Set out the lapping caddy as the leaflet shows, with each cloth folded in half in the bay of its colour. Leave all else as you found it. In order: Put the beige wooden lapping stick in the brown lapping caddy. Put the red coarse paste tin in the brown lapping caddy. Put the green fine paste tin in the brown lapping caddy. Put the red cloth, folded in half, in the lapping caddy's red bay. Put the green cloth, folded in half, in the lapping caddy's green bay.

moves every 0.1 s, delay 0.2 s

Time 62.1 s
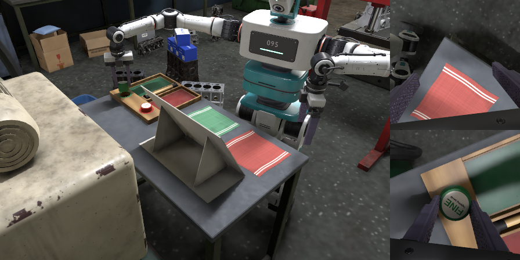C537 R409683586497599512598500521051e468612626 L601666470499600500489500401128e676598467

hold
hold
hold
R500499499
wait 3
R500501500
R500503500
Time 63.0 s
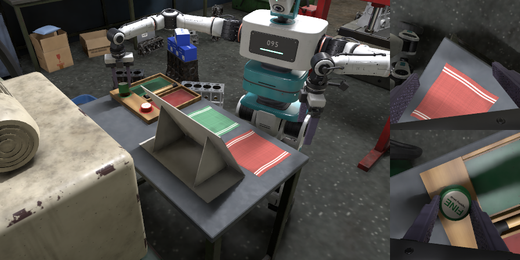C537 R409683585497599511598500521051e468611626 L601666470499600500489500401128e676598467

R500504499
R500505499
R500506500
R500506501501500500500
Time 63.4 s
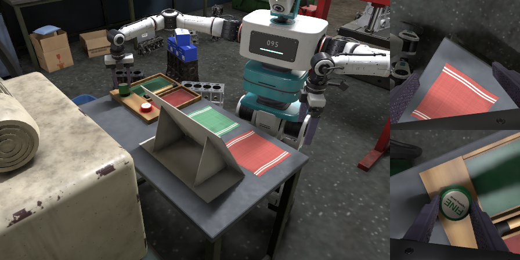C537 R409684585497599511598500521051e468612626 L601666470499600500489500401128e676598467

R500504501
R500503500502500500500
R501503500503500501500
R501502499504500501500
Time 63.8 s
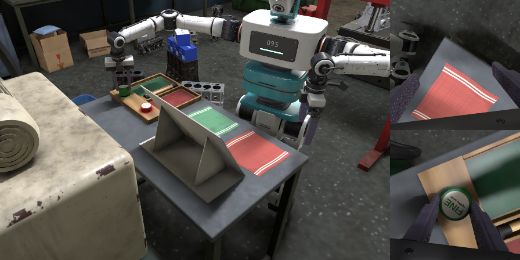C537 R409687585497599513598500521051e468612625 L601666470499600500489500401128e676598467

R500502499504500501500
R500502499504500501500
R500503499504500501500
R500503499504500501500
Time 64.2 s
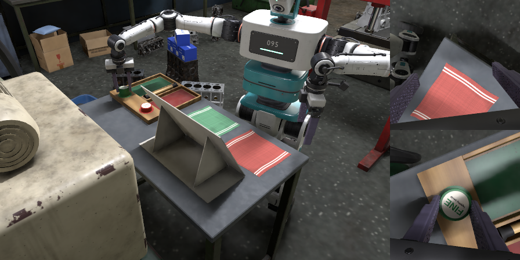C537 R409688585496598519598500521051e467612623 L601666470499600500489500401128e676598467

R500503499504500501500
R500504499504500500500
R501504499504500500500
R501502498504500501500
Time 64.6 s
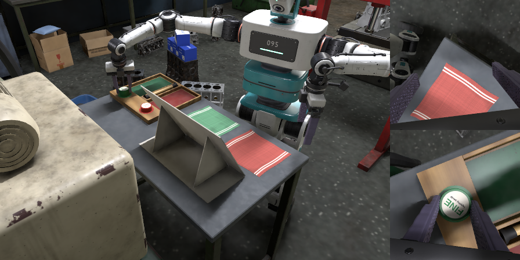C537 R409690585495597525598500521051e466612620 L601666470499600500489500401128e676598467

R501502499503500501500
hold
R500500500
hold
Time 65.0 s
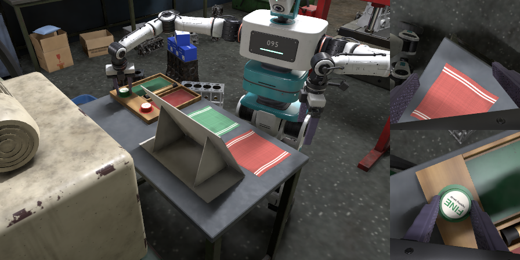C537 R410691584494595530598500521051e466612617 L601666470499600500489500401128e676598467

hold
R500500500501500500520
hold
hold
hold
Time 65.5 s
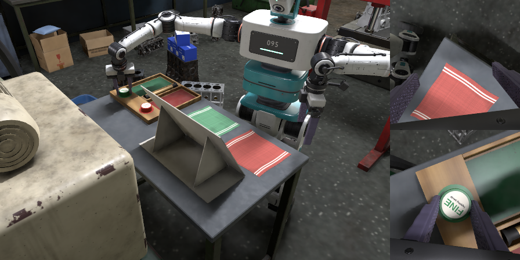C537 R410691584494595530598500521051e466612616 L601666470499600500489500401128e676598467

R500499500
hold
R500498500
R500490500 L499501501500499500500
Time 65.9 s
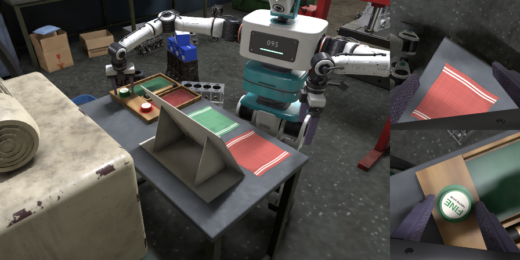C537 R410691584494595530598500521071e466612616 L601666470499600500489500401128e676598467

R502480499500499500500 L497502503500497500494
R510472491499495500500e502490507 L497503503500497500500
R521472483499491499500 L497503503500497500488
R533484475499487497500 L495503505500495500500
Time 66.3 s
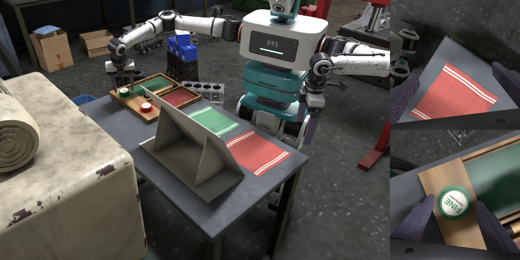C537 R410685584493595530597500523071e466611617 L600666471500600500492500400128e675598467

R540496470500484496500 L493504507500494500485
R543500468500483496500 L492504507500494500500
R545501467499483496500 L493505507500493500492
R545501468499482496500e499495494 L493505508500492500500
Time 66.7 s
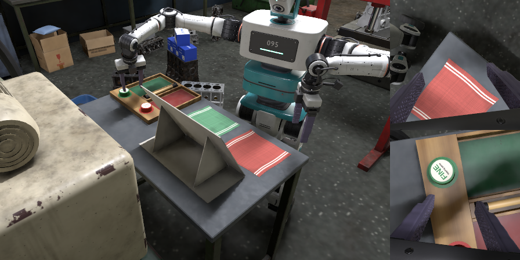C537 R428679570490596527588497547071e467609620 L597668474500600500501500400109e671597466

R545501469499482496500e498494489 L492506508500493500492
R545501469498483496500e498494487 L492506508500493500500
R545501468498483496500 L492506509500492501493
R544501467499482496500 L492506508500492501500
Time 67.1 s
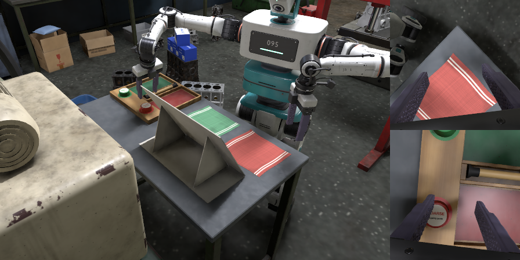C537 R446679558488597523574494566071e466607617 L594670477500600500511500401093e668597464

R543502466499482496500 L491506508500492500492
R543502465499482495500 L490506507500492500500
R543502464499482496500e500492465 L491506507500492500492
R544501463498482496500e502493463 L492506508501492500500
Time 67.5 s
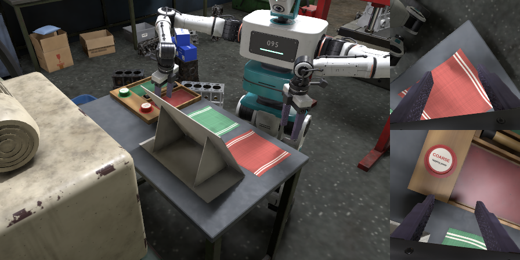C537 R468679541487598517550491586071e465604604 L589673481500600500525500403078e661596463

R543500463498482496493e504495462 L492506508501492501493
R541502462499482496500e507496458 L491506508500492501500
R540502461498482496487e510497457 L492505508500493500492
R540502461498482496500e512499459 L492505509500493500500
